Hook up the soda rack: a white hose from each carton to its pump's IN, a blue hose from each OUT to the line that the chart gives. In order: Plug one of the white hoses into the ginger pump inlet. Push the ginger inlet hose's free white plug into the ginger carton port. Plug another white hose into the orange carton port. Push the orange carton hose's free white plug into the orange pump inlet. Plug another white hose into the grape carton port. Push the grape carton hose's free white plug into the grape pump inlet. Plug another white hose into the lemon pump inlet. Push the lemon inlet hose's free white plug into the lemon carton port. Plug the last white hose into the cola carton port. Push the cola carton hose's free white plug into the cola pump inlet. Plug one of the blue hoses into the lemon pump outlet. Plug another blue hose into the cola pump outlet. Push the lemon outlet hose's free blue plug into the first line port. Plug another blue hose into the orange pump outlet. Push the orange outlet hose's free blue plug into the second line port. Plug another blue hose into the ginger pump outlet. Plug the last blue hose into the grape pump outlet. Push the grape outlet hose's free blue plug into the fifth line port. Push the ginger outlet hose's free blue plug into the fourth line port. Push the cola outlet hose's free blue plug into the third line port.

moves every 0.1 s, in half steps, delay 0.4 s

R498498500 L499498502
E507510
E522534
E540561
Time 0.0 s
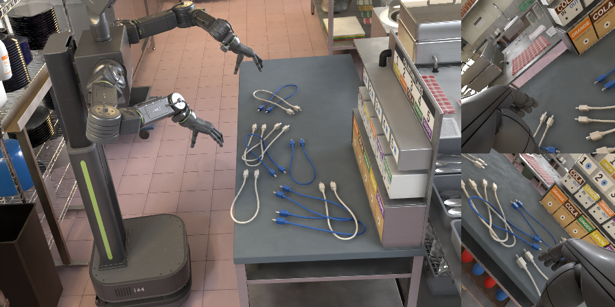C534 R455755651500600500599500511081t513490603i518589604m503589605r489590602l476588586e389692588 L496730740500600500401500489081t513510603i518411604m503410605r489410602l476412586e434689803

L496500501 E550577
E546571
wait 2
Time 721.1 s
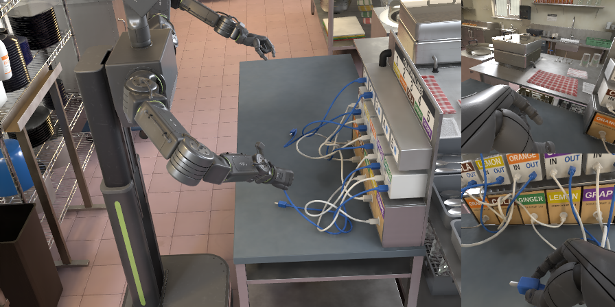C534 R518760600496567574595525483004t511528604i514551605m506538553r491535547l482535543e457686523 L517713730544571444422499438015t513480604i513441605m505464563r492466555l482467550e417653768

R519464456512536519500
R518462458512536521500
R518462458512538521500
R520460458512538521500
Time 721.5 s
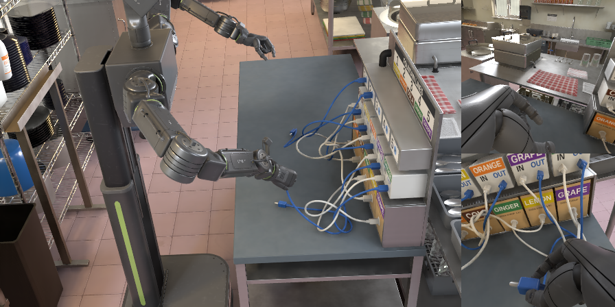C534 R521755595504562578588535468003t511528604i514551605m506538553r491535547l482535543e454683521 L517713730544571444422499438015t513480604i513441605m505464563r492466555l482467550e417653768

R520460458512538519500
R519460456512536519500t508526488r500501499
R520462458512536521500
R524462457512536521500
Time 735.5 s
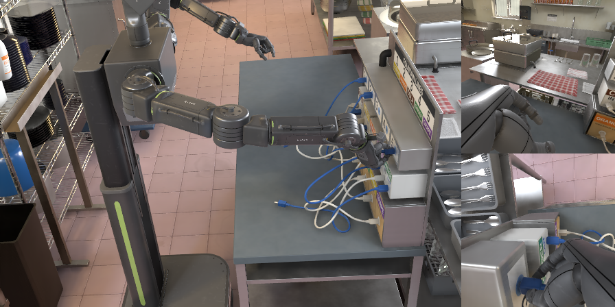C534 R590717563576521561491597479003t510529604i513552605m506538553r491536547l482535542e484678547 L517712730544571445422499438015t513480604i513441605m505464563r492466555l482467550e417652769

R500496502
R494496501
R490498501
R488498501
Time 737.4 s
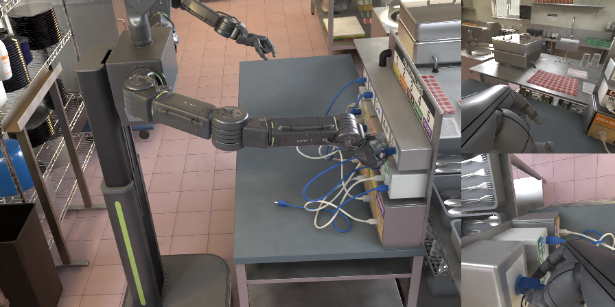C534 R590717564577520561491597479004t512528604i514552606m506538553r491536547l482535543e482678544 L518713730544571444422499438015t513480604i513441605m505464563r492466555l482467550e417652768

R498500498t500499500i500501500m500500502r500500501l500500501
Rr500500501
hold
hold
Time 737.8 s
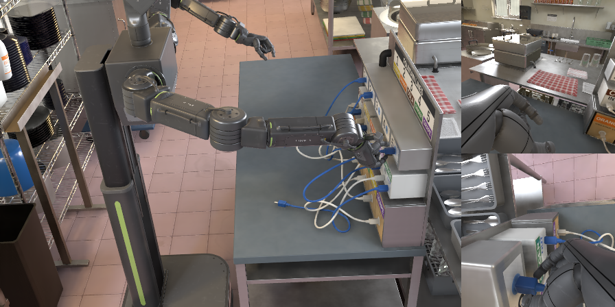C534 R589717563577520561491597479015t512520604i512559605m506537561r492533554l483533549e482678544 L517712730544571444422499438015t513480604i513441605m505464563r492466555l482467550e417652768

R483496494
R466494487
R442494484498496496500
R420494488493492495500t500499500
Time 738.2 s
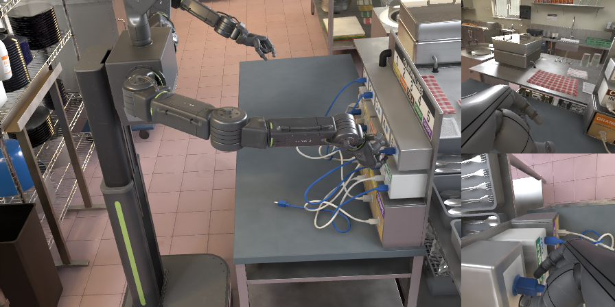C534 R589717563576520561491597479015t512520604i512559605m506537563r492534555l482533550e482678544 L518713730544571444422499438015t513480604i513441605m505464563r492466555l482467550e417652768

R409498498489484491500
R408502506487478487500t500498500i500501500
R415504511484472486500
R423506514482468484500i500502500
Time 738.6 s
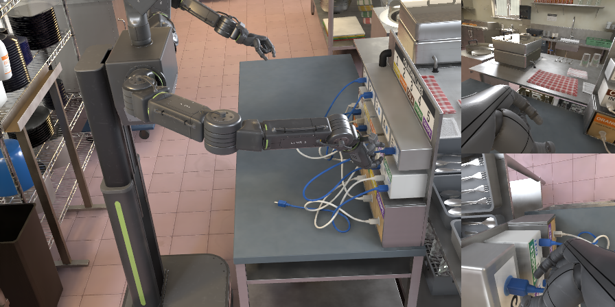C534 R584717562576520561492597478015t512520604i512559605m506537563r492534555l482533550e478677539 L518713731543571444422499438015t513480604i513441605m505464563r492466555l482467550e417652768

R429506516480466482500
R431506517478466480500t500499500i500502500e450496469
R433506517478466480500i500501500
R433506517478466480500t500498500i500501500
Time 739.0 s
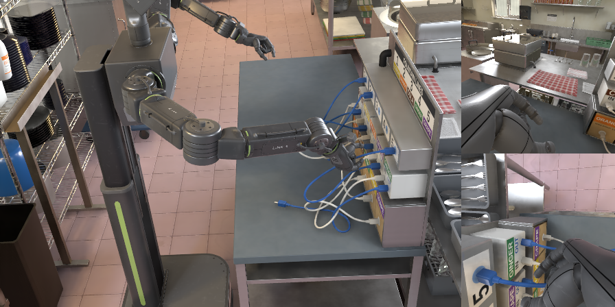C534 R570717563571520568501595470017t512518604i513560605m506537563r492534555l482533550e466676528 L517712730544571444422499438015t513480604i513441605m505464563r492466555l482467550e417652768

R433506517480466482500i500501500
R433506517480466482500t500498500
R438508519480466482500i500501500
R442512522478466480500t500498500i500501500
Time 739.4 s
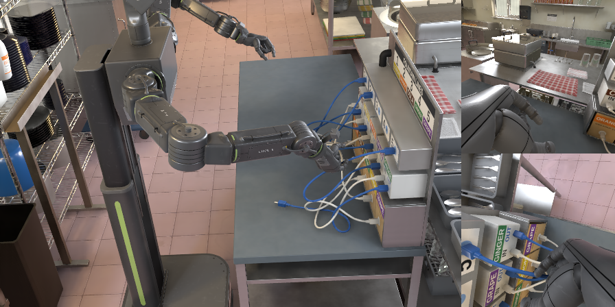C534 R559718565560522577518590461019t512518604i513562605m506537563r492534555l482533550e457675522 L517712730544571444422499438015t513480604i513441605m505464563r492466555l482467550e417652769

R448518526478466480500i500502500
R455524529478466480500
R461532530480466482500t501499500
R467538530480466482500t501498500i500501500
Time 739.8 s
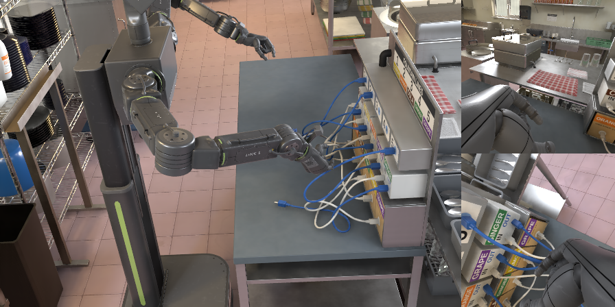C534 R549720569547526584534583455021t512516604i513563605m506537563r492534555l482533550e450676519 L517713730544571444422499438015t513480604i513441605m505464563r492466555l482467550e417652769

R469540529480468482500i500502500
R469540529480468480500
R467542530478468480500t500498500
R465542530478466480500i500501500
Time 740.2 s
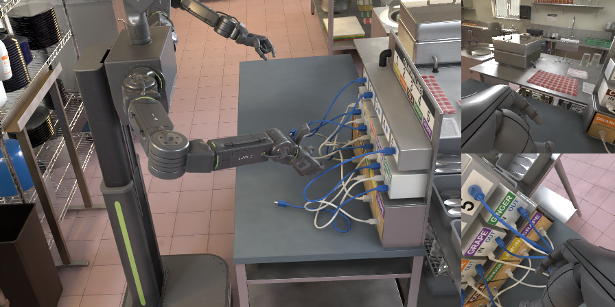C534 R541724573534532588551573454023t512514604i513564605m506537563r492534555l482533550e446677517 L517713730544571444422499438015t513480604i513441605m505464563r492466555l482467550e417652769

R467542530478466480500t500498500i500502500
R469542529478466482500
R469542529480468482500t500498500
R469540531480468482500i500501500
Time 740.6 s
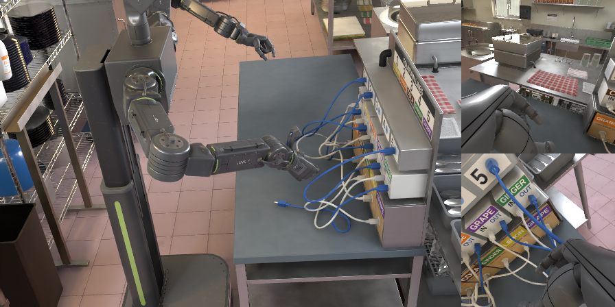C534 R536731578523540589566561456026t513512604i513566605m506537563r492534555l482533550e446679517 L517713730544571444422499438015t513480604i513441605m505464563r492466555l482467550e417652769

R467540534480468480500i500502500
R466538536478468480500t500499500e513506505
R466538536478468480500t500498500
R468536536478466480500i500501500
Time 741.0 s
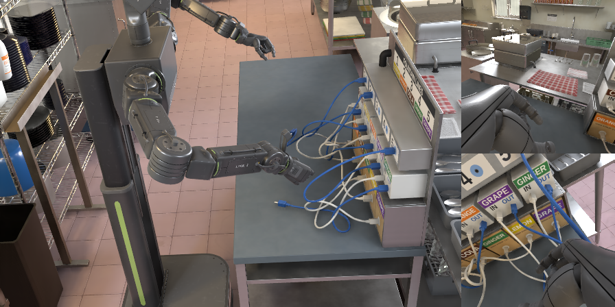C534 R531738582511548587579549463029t513511604i512568605m506537563r492534555l482533550e446680518 L517713730544571445422499438015t513480604i513441605m505464563r492466555l482467550e417652769

R468536536480466482500t500498500i500502500
R465538534480466482500
R467544534480468482500t500498500
R472548535478468480500i500501500
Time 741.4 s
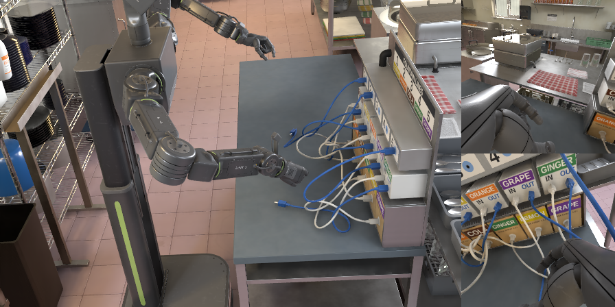C534 R526745588502558582589536473031t513509604i512570605m506537563r492534555l482533550e448682518 L517713730544571445422499438015t513480604i513441605m505464563r492466555l482467550e417652769

R480556534478468480500t500499500
R487560532478468480500
R493568531478468480500
R499574530478468480500
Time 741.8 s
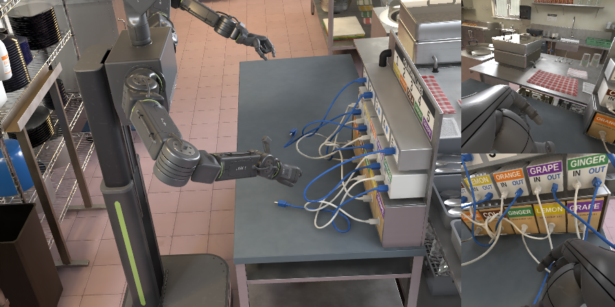C534 R520753593493568573597522488034t512507604i512571605m506537563r492534555l482533550e450685520 L517713730544571444422499438015t513480604i513441605m505464563r492466555l482467550e417652769

R503578530478468482500
R505578530480468482500
R505574530480470482500
R503568528482472482500
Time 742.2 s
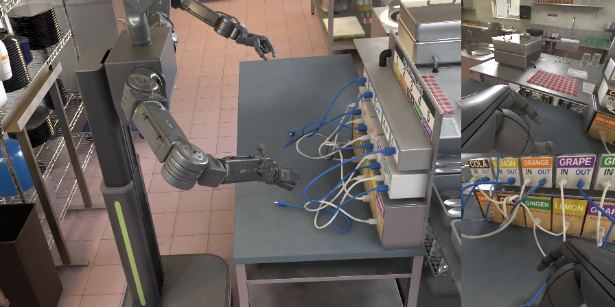C534 R519762598489576564599513502035t512507604i512572605m506537563r492534555l482533550e454689522 L517713730544571445422499438015t513480604i513441605m505464563r492466555l482467550e417652769

R500556522484478486500
R500542518487482489500
R501526510
R499512506496494496500
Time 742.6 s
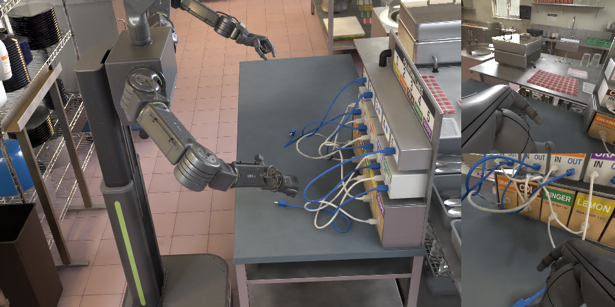C534 R520775602487584552598504519035t512507604i512572605m506537563r492534555l482533550e461695528 L517713730544571445422499438015t513480604i513441605m505464563r492466555l482467550e417652769

hold
R498500500
hold
hold
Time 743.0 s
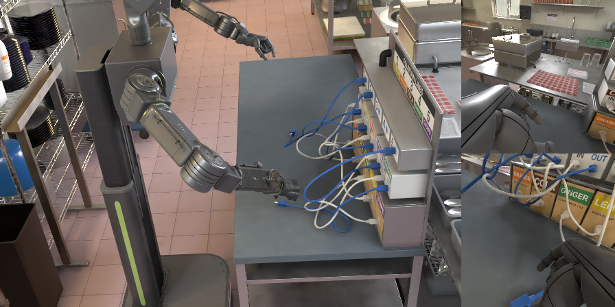C534 R520782605487588545596500528035t512507604i512572605m506537563r492534555l482533550e464700532 L517713730544571444422499438015t513480604i513441605m505464563r492466555l482467550e417652769

hold
hold
hold
R500500498
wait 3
R494510505
R491522509502500500500e494530503
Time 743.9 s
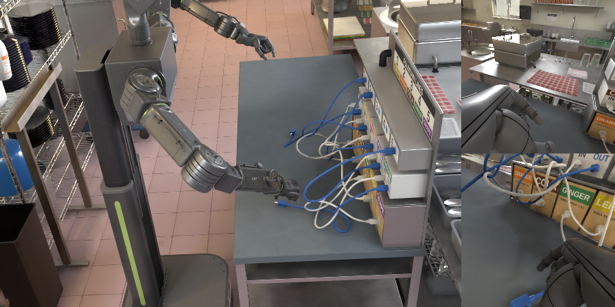C534 R521782605487588545596500528035t512507604i512572605m506537563r492534555l482533550e464700533 L517713730544571444422499438015t513480604i513441605m505464563r492466555l482467550e417652769

R491536507
R494540505
R498538502
R498532502
R498522500
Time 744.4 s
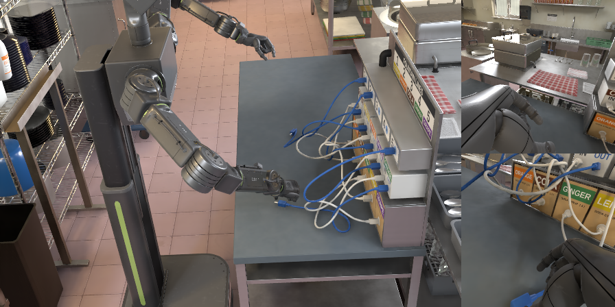C534 R520784605487588545596500528035t512507604i512572605m506537563r492534555l482533550e464702533 L517713731544571444422499438015t513480604i513441605m505464563r492466555l482467550e417652769

R498512502
R497506506
R497502512
R500498516
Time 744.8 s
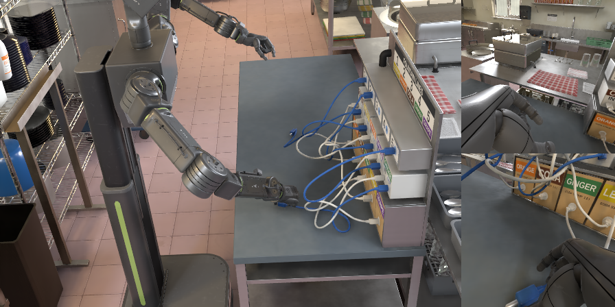C534 R520790606487588546596500528035t512507604i512572605m506537563r492534555l482533550e464707535 L517712730544571445422499438015t513480604i513441605m505464563r492466555l482467550e416653768

R502498518
R504498520
R506500517
R508500519
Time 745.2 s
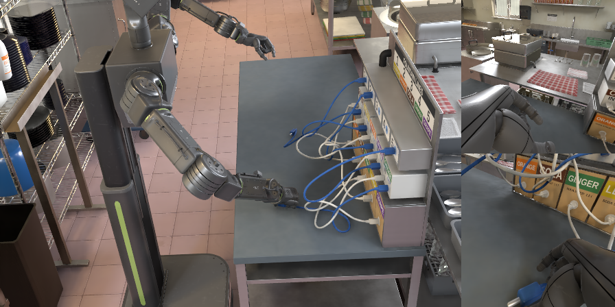C534 R520792607487588546596500528035t512507604i512572605m506537563r492534555l482533550e464709536 L517713730544571444422499438015t513480604i513441605m505464563r492466555l482467550e416653768

R508498517
R508498517
R510500517
R510500517
